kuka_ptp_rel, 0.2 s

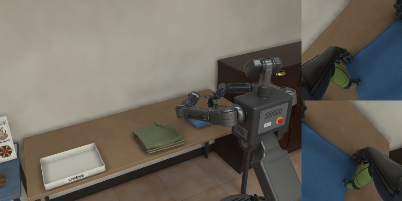R joints 74 26 -85 75 52 -64 53, 616 -112 45, -10 -1 -99, 99 6 -10, 60, tips 15 9 124, 21 84 126, 4 84 126, -13 85 122, -27 87 109. L joints 76 24 -87 74 54 -63 54, 613 96 45, -11 1 -99, -99 8 11, 60, tips 15 -9 124, 21 -85 125, 4 -84 125, -13 -85 122, -28 -87 109. Torso joints 383. Base. Camera -1015 1116 1166, 82 -35 -45, -42 -91 -6

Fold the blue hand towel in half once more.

R: PTP_REL {A1 1.35, A2 0.51, A3 0.83, A4 1.23, A5 1.01, A6 -1.86, A7 -0.36}
R: GRIP(60.1)
L: PTP_REL {A1 1.36, A2 0.30, A3 0.94, A4 0.87, A5 1.07, A6 -1.82, A7 -0.57}
L: GRIP(59.9)
